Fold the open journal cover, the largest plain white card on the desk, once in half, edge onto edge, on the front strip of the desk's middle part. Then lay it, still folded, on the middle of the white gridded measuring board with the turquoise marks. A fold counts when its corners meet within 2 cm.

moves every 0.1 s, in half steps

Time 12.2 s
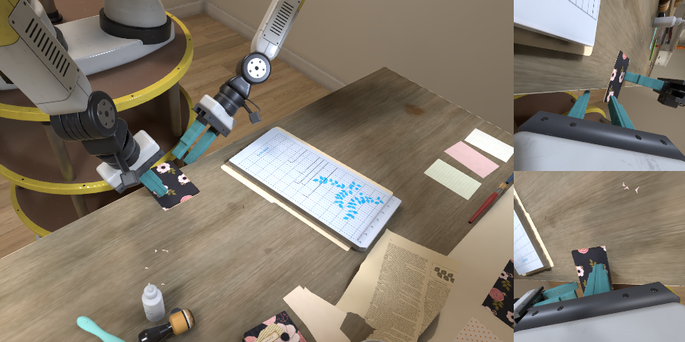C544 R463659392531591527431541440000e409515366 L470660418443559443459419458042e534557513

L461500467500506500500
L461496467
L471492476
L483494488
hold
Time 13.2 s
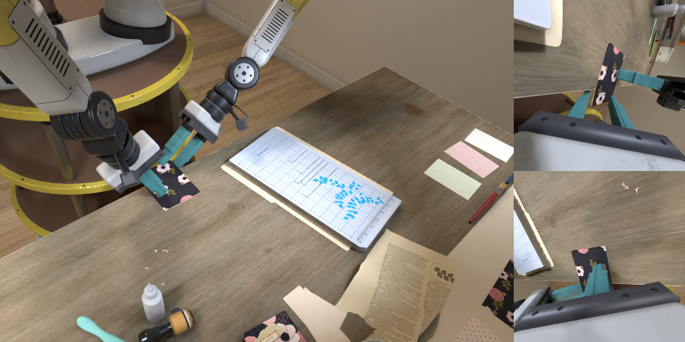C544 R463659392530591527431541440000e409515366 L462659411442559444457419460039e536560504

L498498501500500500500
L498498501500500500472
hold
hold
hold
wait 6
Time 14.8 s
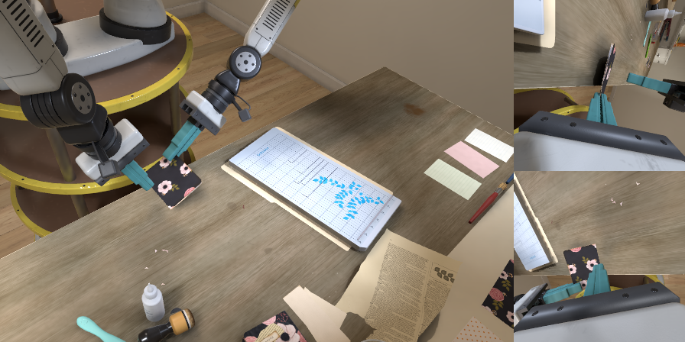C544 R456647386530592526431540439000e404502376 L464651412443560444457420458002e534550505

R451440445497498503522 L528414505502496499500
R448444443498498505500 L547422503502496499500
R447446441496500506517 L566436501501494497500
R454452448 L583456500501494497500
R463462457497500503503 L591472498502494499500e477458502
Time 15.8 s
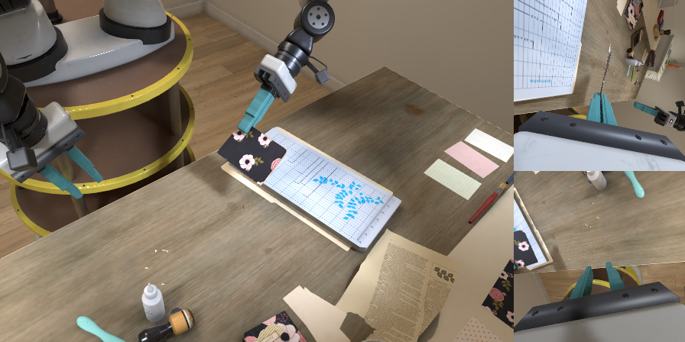C544 R439627365526594523430534438030e394489391 L507630411451564441459423450002e521522510

L598500497503494497500
L596510498503494497500
L591516498501494497500
L574518499502494499500
L554516498
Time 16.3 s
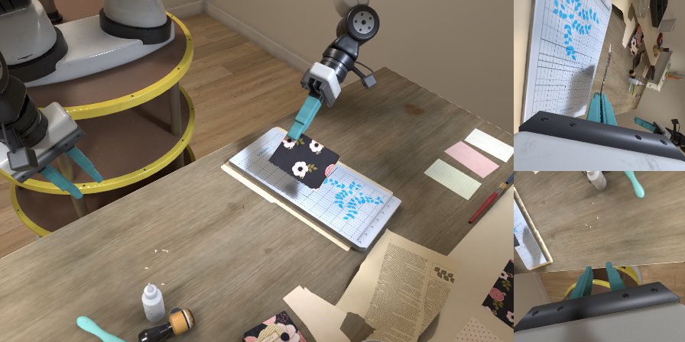C544 R439627365526594523430534438030e395489391 L532633411455566440461425447002e526528506

R498498501 L528510498
hold
hold
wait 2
R498500501
hold
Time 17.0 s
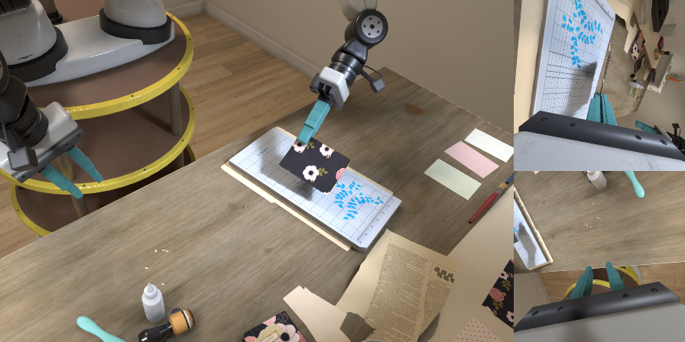C544 R439627365526594523430534438030e395489391 L536634410456567440461425446002e527530505

L496496500
hold
hold
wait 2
L502522505
L508544512
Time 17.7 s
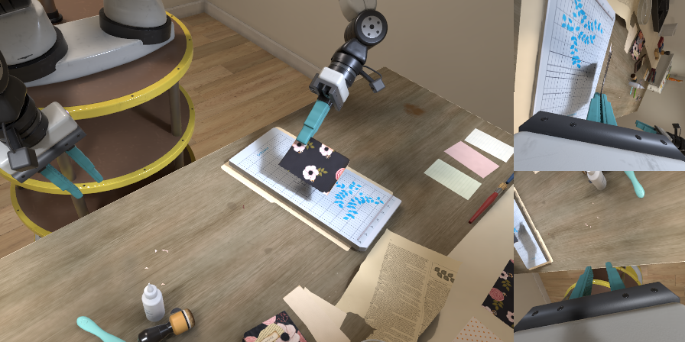C544 R439627366526594523430534438030e395489391 L536636411456567440461425446002e527531505

L508550514
L506544513
L504532509
L503520507501500497540
L500508504502500499540
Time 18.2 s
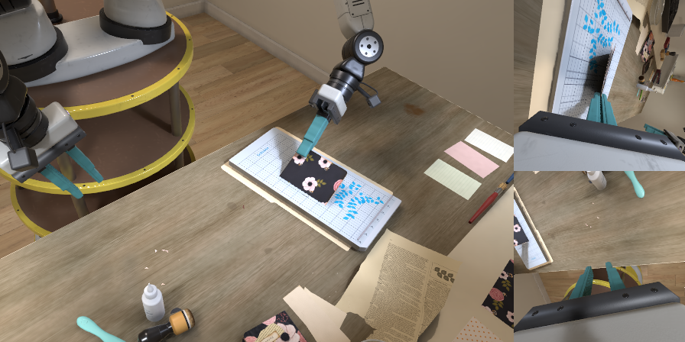C544 R439627366526594523430534438030e395489391 L538646413456566440461425446002e531539505

L498500501500500500540
L498498501500498500540
L498498501500498500540
L498498501500500500521
hold
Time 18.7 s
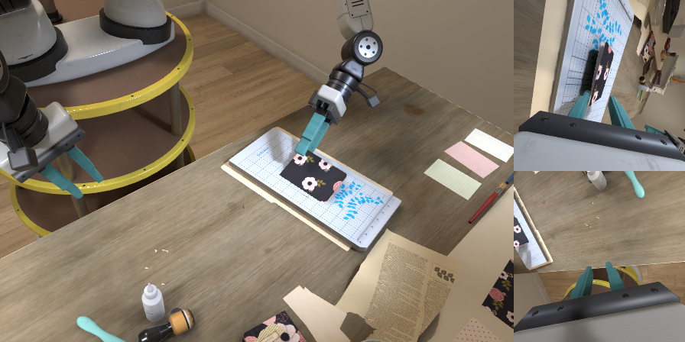C544 R439627366526594523430534438030e395489391 L538647414456567440461425446042e531539505

hold
L497498499501500497508
L494500496513500490500
L493502494525500482506
L492502493529500478500
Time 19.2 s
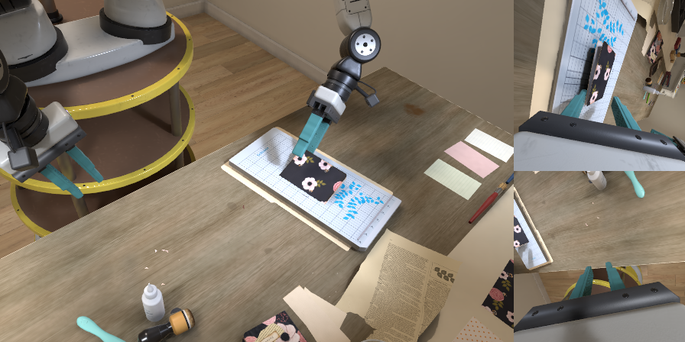C544 R439627366525594523430534438030e395489391 L538647413460572444457431441056e529533499

L496502495529500478504
L498504501529500478500
L500506504530500480500
L501506508525500482500
L504504509517500488500
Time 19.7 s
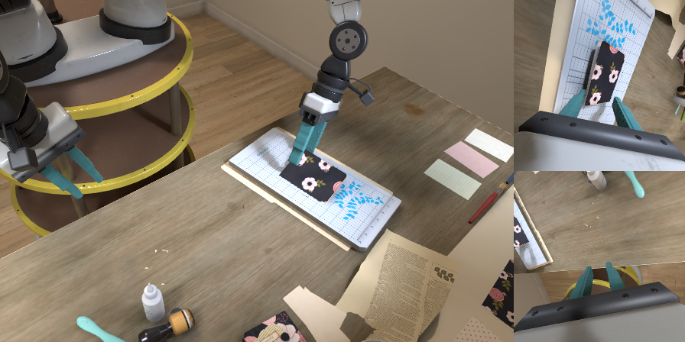C544 R439627365526594523430534438030e395489391 L538649413476591467447459426060e520518479

L505500506508500494500
hold
hold
hold
hold
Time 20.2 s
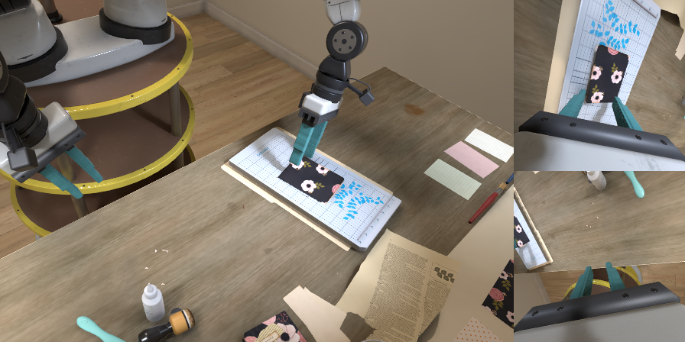C544 R439627365526594523430534438030e395489391 L539649414480594472445465424060e519517477

hold
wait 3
L499500503
L507498515501500497500
L516494526505500496500
L523478536506500495500
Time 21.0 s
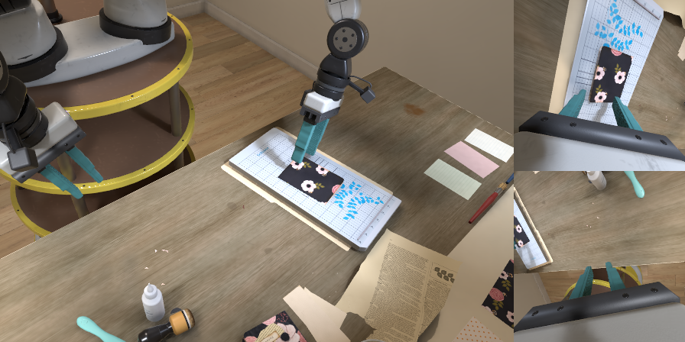C544 R439627365526594523430534438030e395489391 L540649416481594473445466424060e518516477

L527458540506500495500
L523432536506500495500
L516414526506500495500
L510410517505500498500
L508420512
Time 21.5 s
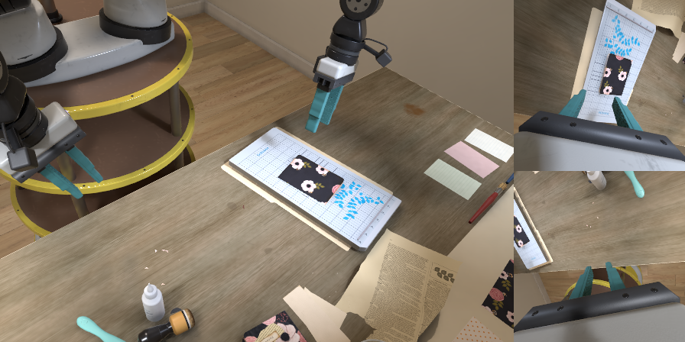C544 R439627366526594523430534438030e395489391 L546633424485596478443474422060e508504481

L503452507
hold
hold
L498500501
hold
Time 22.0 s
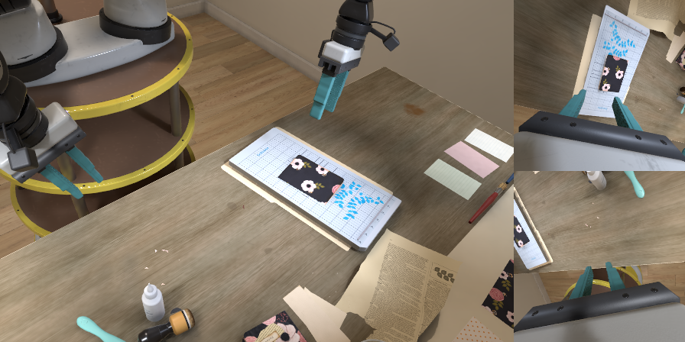C544 R439627365526594523430534438030e395489391 L547625425485597479443474422060e506501482

hold
hold
hold
hold
hold
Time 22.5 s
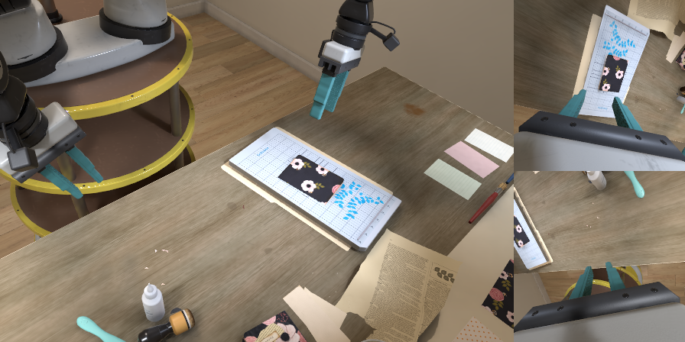C544 R439627365526594523430534438030e395489391 L547625425485597479444474422060e506501482

done
